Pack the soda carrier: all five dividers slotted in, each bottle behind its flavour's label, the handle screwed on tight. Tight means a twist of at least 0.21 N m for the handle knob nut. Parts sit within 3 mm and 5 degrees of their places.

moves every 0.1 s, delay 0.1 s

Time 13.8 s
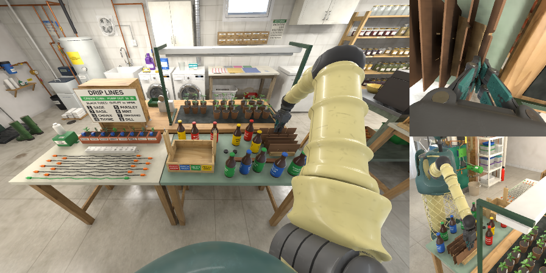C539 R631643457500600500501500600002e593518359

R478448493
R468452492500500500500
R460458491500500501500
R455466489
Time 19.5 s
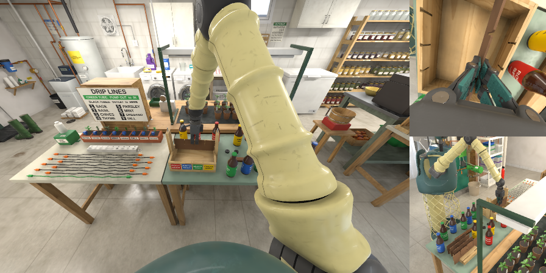C538 R482646421494600500502500600002e507495350

R501520501500500496500
R503523500
R505524499
R505529499500499500500
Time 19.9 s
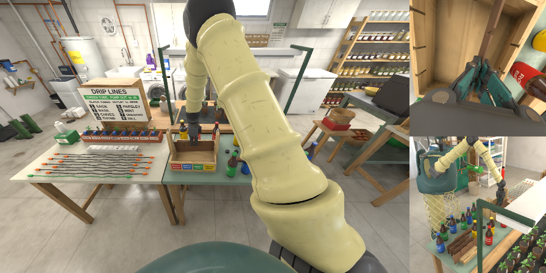C538 R481653422498600501503499600003e502499352

R504525500
R502516499
hold
hold
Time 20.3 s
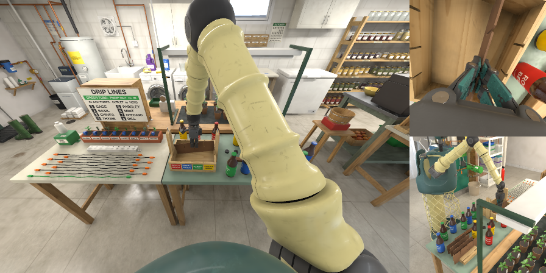C538 R481654422497600502503499600002e502500353

R502511500
R502506500499499499500
R503501500499499501500
R504496500500500505500
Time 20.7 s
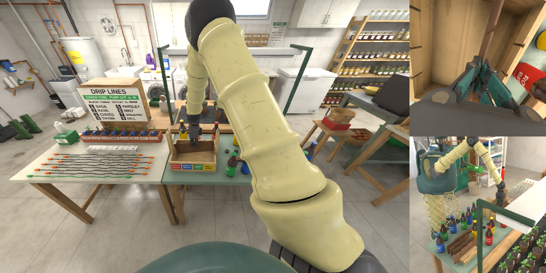C538 R482653421497600500503500600002e503499352

R505491500501500508500
R505486499501500511500
R503482500500500511500
R501480500500501509500
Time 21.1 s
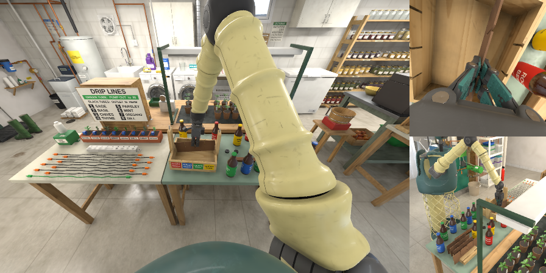C538 R483650421485599501503500600002e517495354

R501478500500501507500e534488499
R500476499500501505500e528488496
R501476498499500504500e520489494
R501476499499500504500e516490494
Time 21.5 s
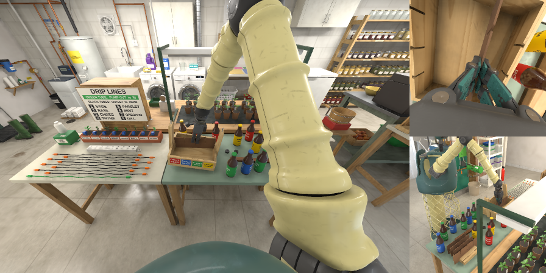C539 R483641421477597502504499600002e528491352

R501484499e511494497
R501491500e504499499
Re500503502
hold
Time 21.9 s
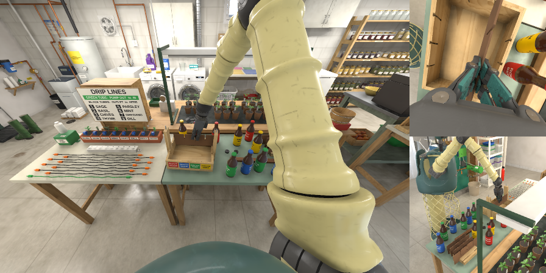C538 R484637421475597501504500600002e531489351

hold
hold
hold
R494497501501499501500
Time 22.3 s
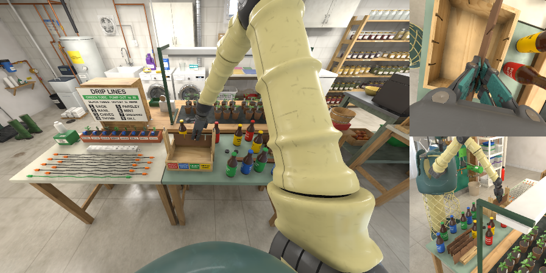C538 R484637421475597501504500600002e531489351

R489494502501499503500
R488496501500500504500
R489504500500500503500
hold
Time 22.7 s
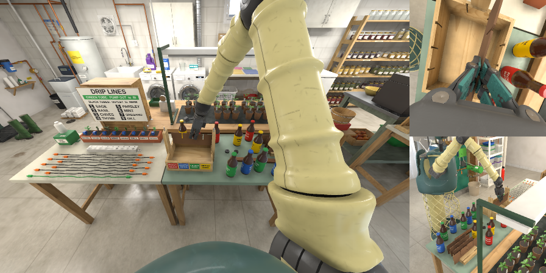C538 R479637422471596501503500600002e532490352

hold
R499498499
hold
hold
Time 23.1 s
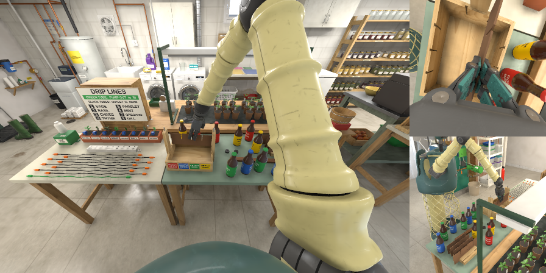C538 R479637422471596502503499600002e532490353

hold
R500501500
hold
hold
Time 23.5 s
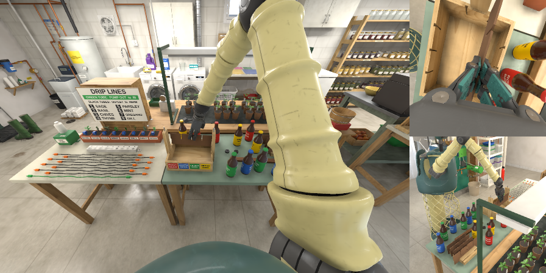C538 R479637422471596502503499600002e532490353

hold
R499504501
R499510502
R499515502
R500517501
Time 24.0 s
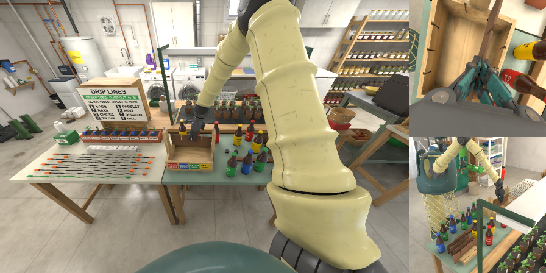C538 R478641423471596501503499600002e532493355

R500516499
R500513499
R502511499
R503509500
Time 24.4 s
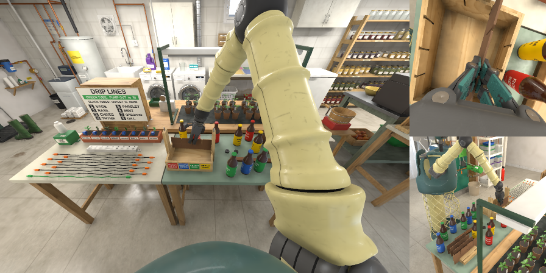C538 R478647422471596502503499600002e531496358

R502511500500500498500
R501515500500500496500
R501520500500500496500
R503522500
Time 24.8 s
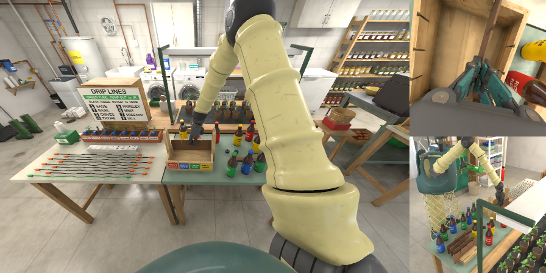C538 R478652423476597502504499600003e524499359

R504524499500500499500
R504531499
R501526500e501515511
Re505513510
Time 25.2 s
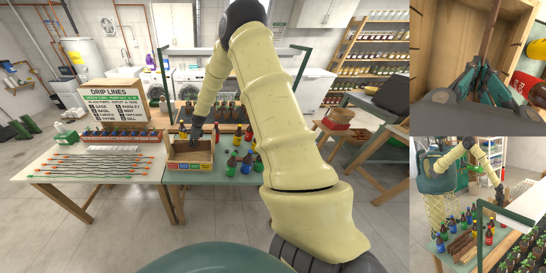C538 R478655423477597502504498600003e524501361

hold
hold
R500513500
R501509500
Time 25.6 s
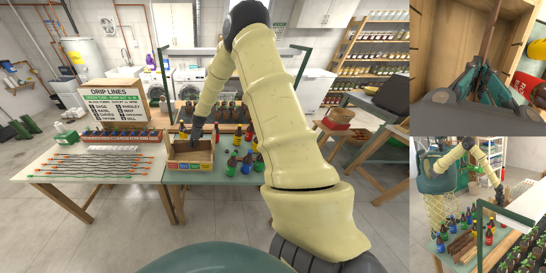C538 R478656423476597502503499600002e525502362

R501505500
R501502500500500499514
hold
R500501499
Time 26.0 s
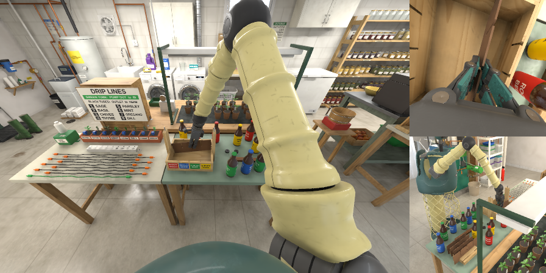C538 R478656422476597502503499600020e525501361

hold
R499499499500500499500
R499499500499500497500
R498497500499500493500
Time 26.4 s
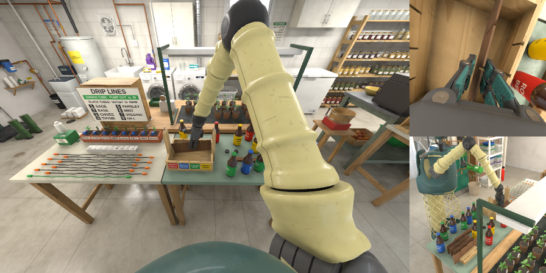C538 R478656422478598501503499600020e522501360

R497495500500500489500
R495493499500500486500
R496493499499500483500
R497494500499500483500
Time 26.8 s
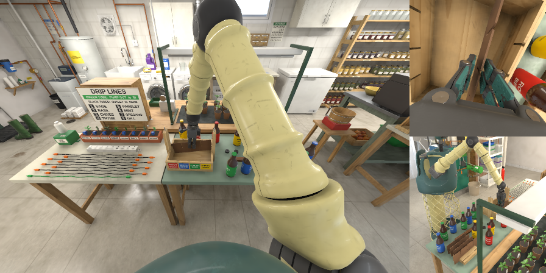C538 R477653422498600500503500600020e499501351

R496494500499500485500
R497495500500500488500
R498497499500500492500
hold
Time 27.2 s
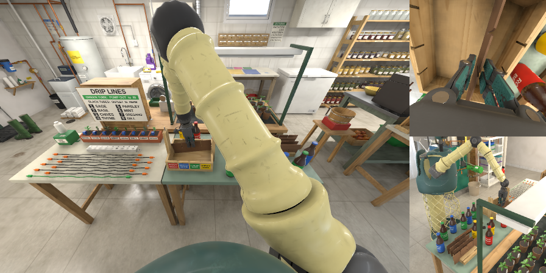C538 R476651422516599500503500600020e482505344

hold
R501500500500500500480
hold
hold
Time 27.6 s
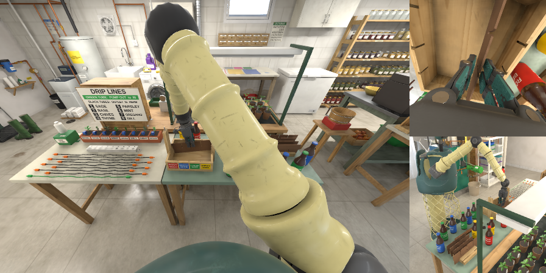C538 R476651422516599500503500600002e482505343

hold
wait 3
R499499500500499501500
R500499501
R500498501500499502500
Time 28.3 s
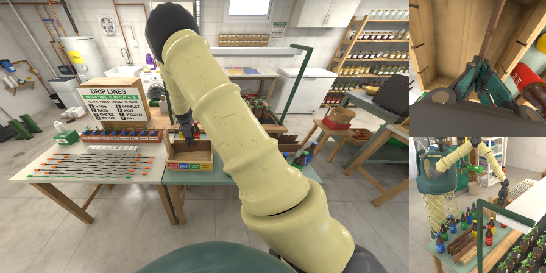C538 R476651422515599500503500600002e482505344

R500496500500500503500
R501495500500500504500
R501494500500500505500
R502495500500500504500
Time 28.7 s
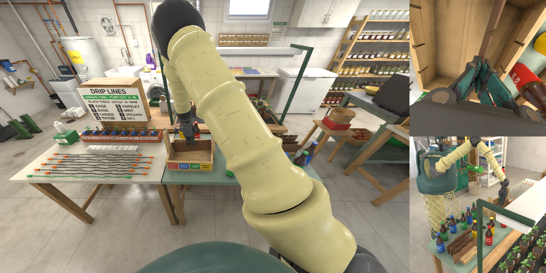C538 R476650423511599500503500600002e486502345

R502495500500500504500
R502495499500500504500
R502494499500500504500
hold
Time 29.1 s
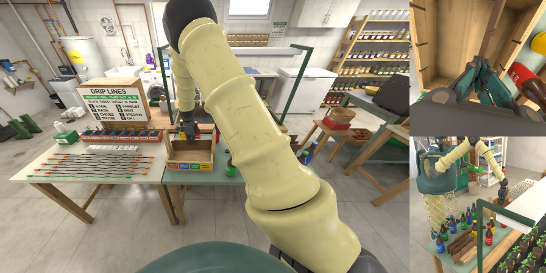C538 R477648423505600500503500600002e493499346

R500499500500500501500
R500500500
hold
hold
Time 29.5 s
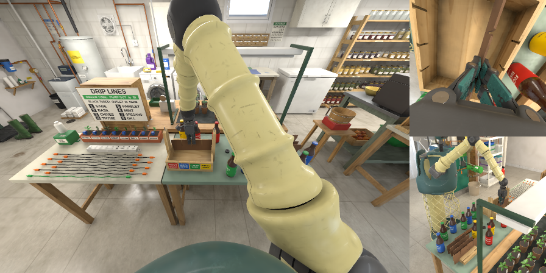C538 R477647423504600500503500600002e494499346

hold
hold
R500499499
hold
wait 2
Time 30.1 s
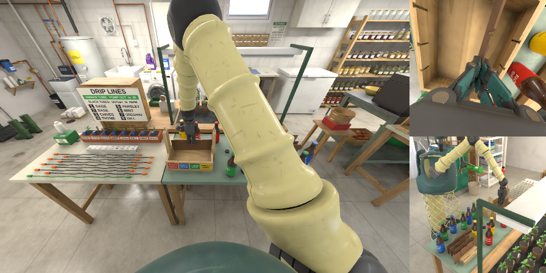C538 R477647422504600500503500600002e494498346

R498498500500500499500
R497497501
R495498501501500499500
R495500500
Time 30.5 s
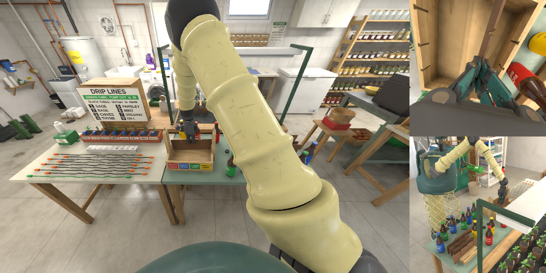C538 R476647423505600500503500600002e492499345

hold
hold
R500502499500500501500
R501505499500500503500
